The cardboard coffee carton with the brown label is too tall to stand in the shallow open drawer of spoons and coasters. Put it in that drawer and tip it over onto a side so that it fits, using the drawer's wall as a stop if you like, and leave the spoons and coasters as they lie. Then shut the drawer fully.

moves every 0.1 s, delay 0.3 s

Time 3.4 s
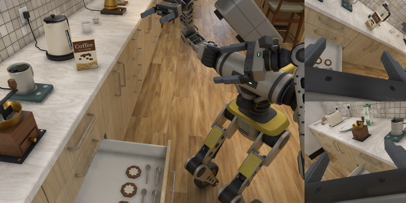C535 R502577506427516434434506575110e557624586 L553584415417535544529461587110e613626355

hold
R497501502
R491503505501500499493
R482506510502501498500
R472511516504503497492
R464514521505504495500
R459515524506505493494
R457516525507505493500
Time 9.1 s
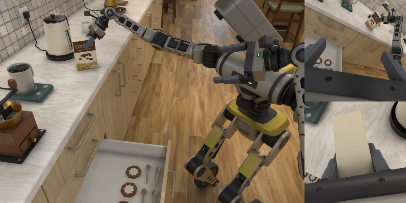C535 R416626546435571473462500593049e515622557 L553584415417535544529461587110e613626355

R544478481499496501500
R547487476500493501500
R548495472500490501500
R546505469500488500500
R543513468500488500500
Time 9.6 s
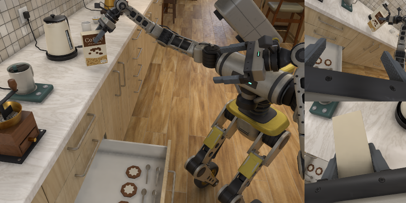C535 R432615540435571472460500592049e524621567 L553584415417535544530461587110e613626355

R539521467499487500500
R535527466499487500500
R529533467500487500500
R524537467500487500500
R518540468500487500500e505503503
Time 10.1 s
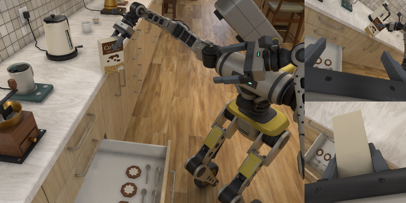C535 R456620524442570459442500582049e542615580 L553584415417535544530461587110e613626355

R514542470500487500500e498505500
R510544471500487500500
R508546473500487500500
R505547474500487500500
R502547476500488500500
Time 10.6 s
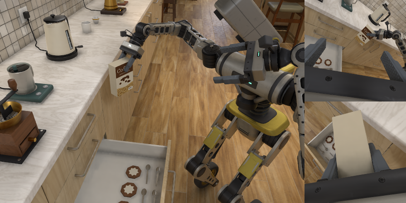C535 R467641506453571447424500566049e547615582 L553584415417535544529461587110e613626355

R499548477500488500500
R497548478500489500500
R494549479500492500500
R493549480500495500500
R492549482500497500500
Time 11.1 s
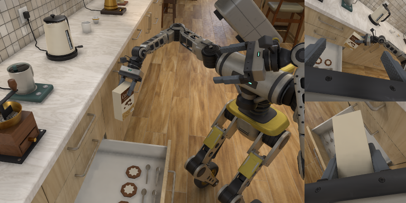C535 R469667492467571437411500546049e538618577 L553584415417535544529461587110e613626355

R490549483
R488549484
R487549485
R487550487e481526472
R487550488
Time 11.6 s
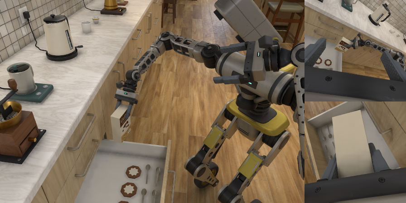C535 R466695481474571434407500537049e524627567 L553584415417535544529461587110e613626355

R485549489
R486550490
R487547492
R490542495
R493531498
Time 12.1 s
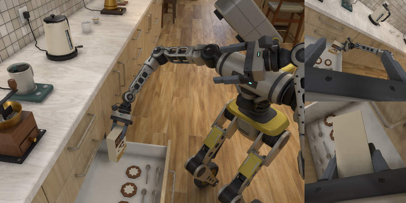C535 R459723474474571434407500537049e515643552 L553584415417535544529461587110e613626355

R496519499
R498507499
R499501500
hold
hold
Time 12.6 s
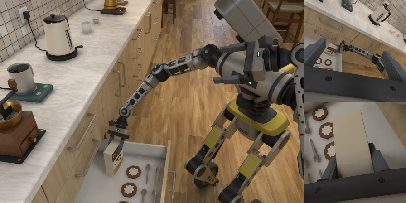C535 R454743471474571435407500537049e517661539 L553584415417535544529461587110e613626355

hold
hold
hold
R500497500
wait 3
R500501500 L501502500
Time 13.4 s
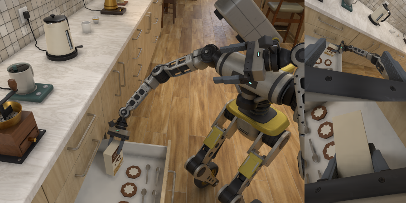C535 R454744471474571435407500538049e517661539 L553584415417535544529461587110e613626355

R500508500e500508500 L501509500e500509500
R500516500e500516501 L500517500e500517500
R500521500e500522501 L499523500e500523500
R499521500e501522500 L500523500e500523500
R500519500e500520501 L501520500e500520500
R500512500e499514504 L501513500e499514500
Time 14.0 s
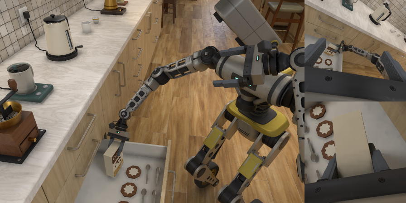C535 R454748471474571435407500538049e517665538 L553588415417535544529461587110e613630355

hold
hold
R501500501
hold
hold
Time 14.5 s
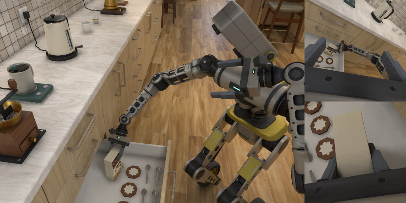C535 R454756471473571435407500538049e516674539 L553597415417535544529461587110e613639355

R499499500500500502500
R498498500502500505500
R494497500504500510500
R492497499505500514500
R492497499506500516500
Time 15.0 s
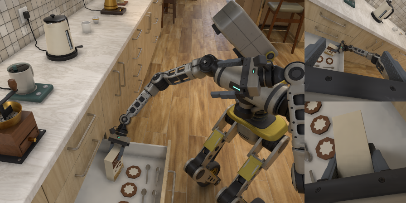C535 R454756471473571435407499538049e517673539 L553597415417535544529461587110e613639355

R491499499507500518500
R490500498507500517500
R490502498507500517500
R489503499507500518500
R490504500507500517500
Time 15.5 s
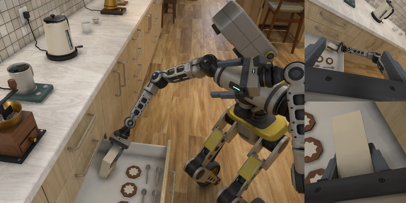C535 R449755471453567443412469536049e515671539 L553597415417535544529461587110e613639355

R489506500507501517500
R488507499507500518500
R488509499507500517500
R488509500506500516500
R491507500505500513500
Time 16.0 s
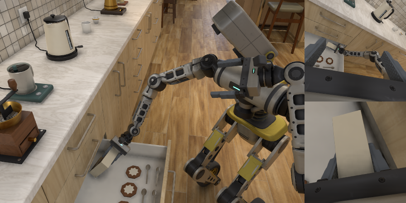C535 R444758470433556452427438530049e512670530 L553597415417535544529461587110e613639355

R494505501503501509500
R499504500
R504505498500500499515
R510508496498500495508
R514512494497500493513
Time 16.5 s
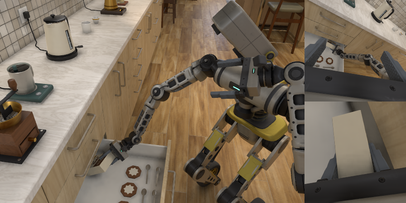C535 R439763470421543456443421524049e516680520 L553597415417535544529461587110e613639355

R514514495497500493500
R512515495497500493509
R511515496497500493500
R510515496497500493507
R511512496498500495500
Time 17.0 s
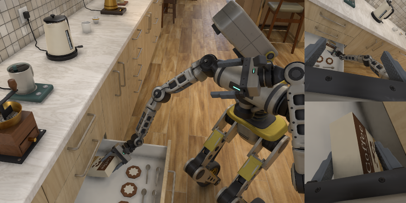C535 R444768467425549455436428526083e517682519 L553597415417535544529461587110e613639355

R511506495499500497503
R510502496
R508500497500500499500
R505500499
hold
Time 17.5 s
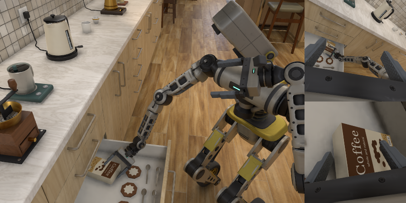C535 R450774465430553453430435529093e520685516 L553597415417535544529461587110e613639355

hold
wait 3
R500501500
hold
R501501500
hold
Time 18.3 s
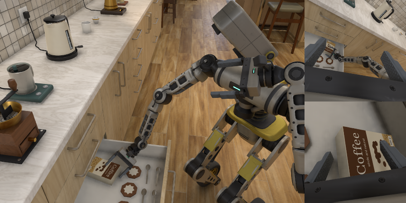C535 R452774464430554453430435529093e519684518 L553597415417535544529461587110e613639355

hold
R507496502500498499500
R515490504501496499500
R526483507503492498500
R537478510505489496500
R543474513506487495500
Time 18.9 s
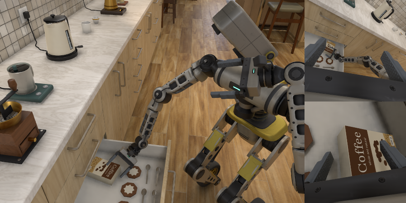C535 R454773465432555452429436528093e519684519 L553597415417535544529461587110e613639355

R546473514507485495487
R548475515507484495500
R549476516507484496476
R550478516507483496500
R550480516508484496481
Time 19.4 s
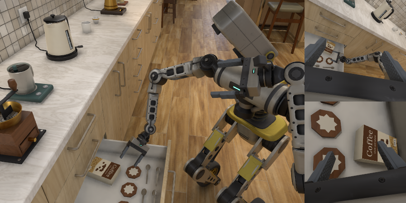C535 R475760471448565445421439504080e513667540 L553597415417535544530461587110e613639355

R551482516508485496500
R551484516507486497481
R552486517505489498500e515487524
R552488516503493499485
R552492516502496499500
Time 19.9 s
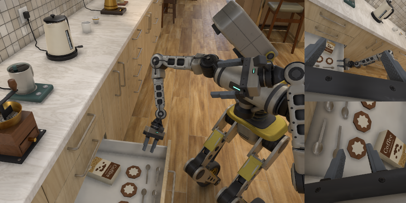C535 R502749480469576443420447473027e515651555 L553597415417535544530461587110e613639355

R551497516501498499495
R548506516
R542516515e505520499
R529528513
R516535511
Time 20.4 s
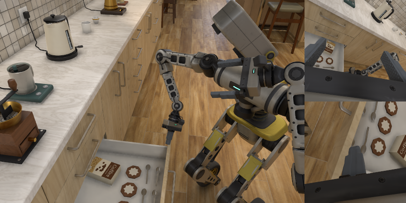C535 R530745489475579444422450463000e522648564 L553597415417535544530461587110e613639355

R505530506
R500521503500500500500
R498511502
R499504501
hold
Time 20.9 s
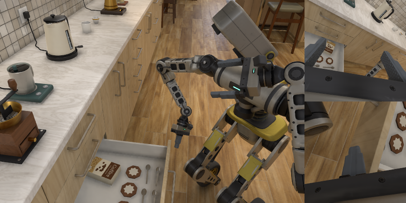C535 R541759495476579444422450463000e523660560 L553597415417535544529461587110e613639355

hold
R497500500
R493500501500502500500
R486500502499504500500
R478500503499505501500
R468500504499508501500
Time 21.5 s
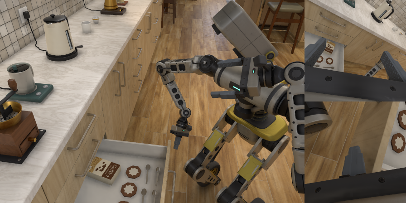C535 R540761495475579444422449464000e523662559 L553597415417535544529461587110e613639355

R455500506499511502500
R444500508499513503500
R442500509499514503500
R441500509499515503500
R441500510499515504500
